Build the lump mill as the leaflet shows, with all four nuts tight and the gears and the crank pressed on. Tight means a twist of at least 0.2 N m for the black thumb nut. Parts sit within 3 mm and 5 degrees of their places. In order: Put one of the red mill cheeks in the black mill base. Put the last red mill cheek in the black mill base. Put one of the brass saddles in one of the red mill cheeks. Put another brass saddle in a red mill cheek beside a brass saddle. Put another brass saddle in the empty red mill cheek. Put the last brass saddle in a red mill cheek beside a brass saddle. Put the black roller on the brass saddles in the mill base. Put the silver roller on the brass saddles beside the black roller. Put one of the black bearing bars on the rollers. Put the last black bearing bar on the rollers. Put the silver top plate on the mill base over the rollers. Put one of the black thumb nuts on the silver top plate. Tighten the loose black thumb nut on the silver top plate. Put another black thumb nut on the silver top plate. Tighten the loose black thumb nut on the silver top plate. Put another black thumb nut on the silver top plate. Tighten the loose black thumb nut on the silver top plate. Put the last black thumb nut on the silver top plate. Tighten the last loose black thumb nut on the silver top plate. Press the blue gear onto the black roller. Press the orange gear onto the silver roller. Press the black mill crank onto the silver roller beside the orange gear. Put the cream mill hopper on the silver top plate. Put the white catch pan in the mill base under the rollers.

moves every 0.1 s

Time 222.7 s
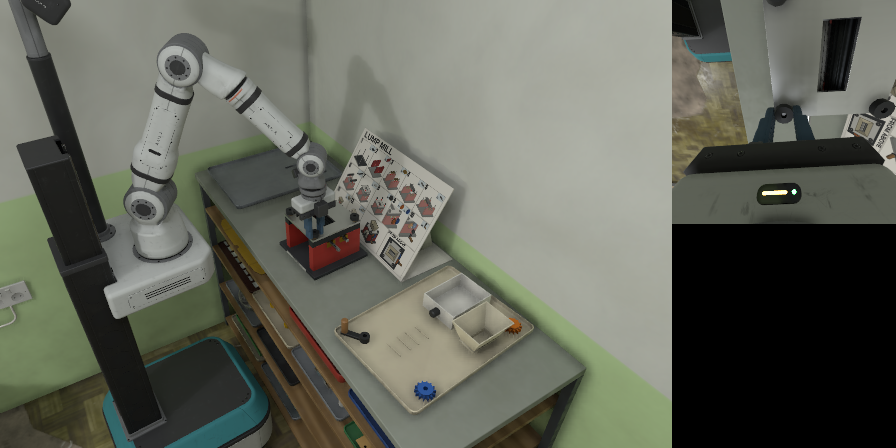C537 R484720536501600499587500550025e415600540

R500500499500561500500
R500500499500561500500
R500500499500561500500
R500500499500561500500
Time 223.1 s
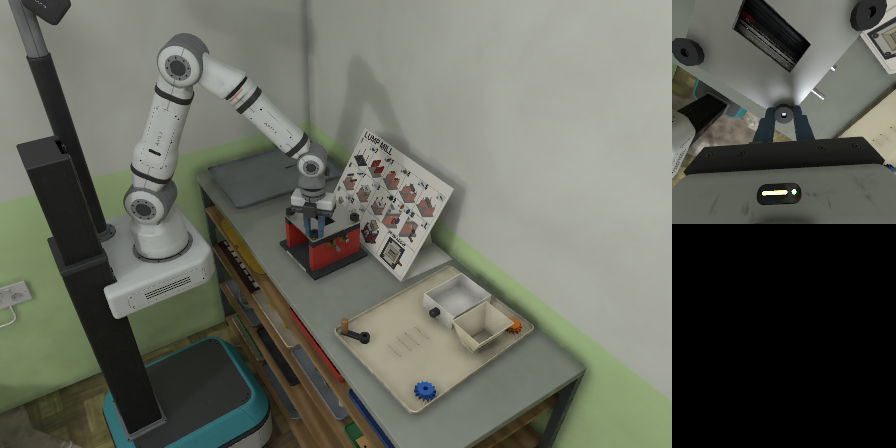C537 R485720536499600499594500465025e416600540

R500500499500561499500
R500500499500561499500
R500500499500561500500
R500500499500561500500
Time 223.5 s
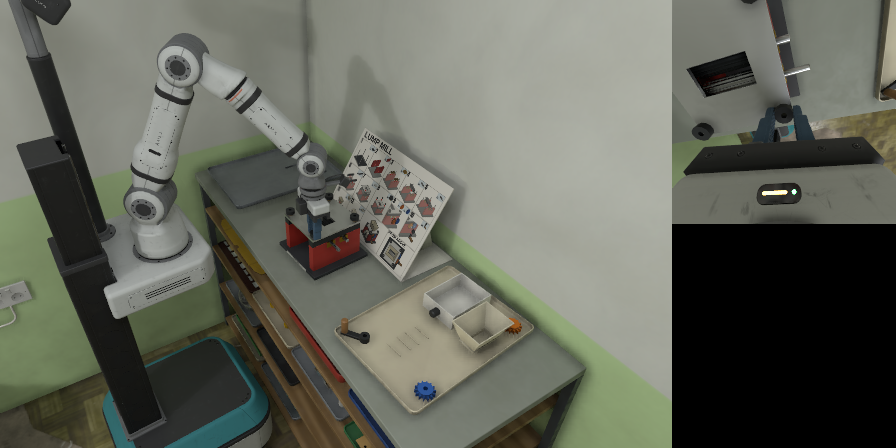C537 R485720536499600500532500405025e416600540

R500500499500561500500
R500500499500561500500
R500500499500561500500
R500500499500561500500
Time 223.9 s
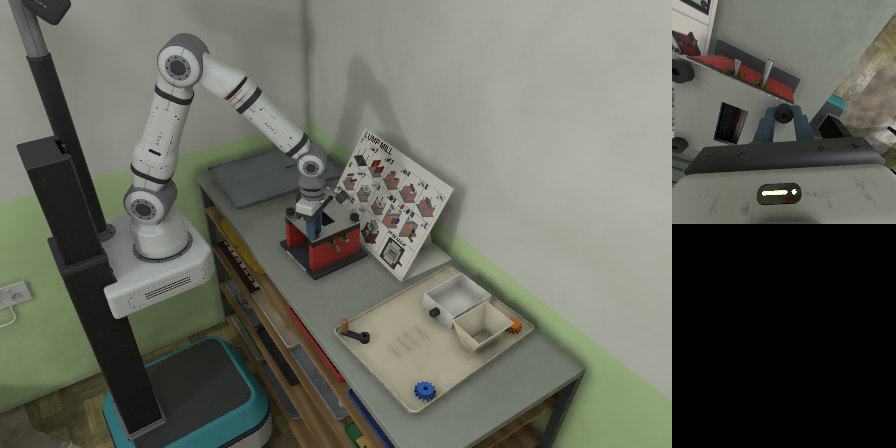C537 R486720536499600501447500415025e416600540

R500500499500561500500
R500500499500561500500
R500500499500561500500
R500500499500561500500
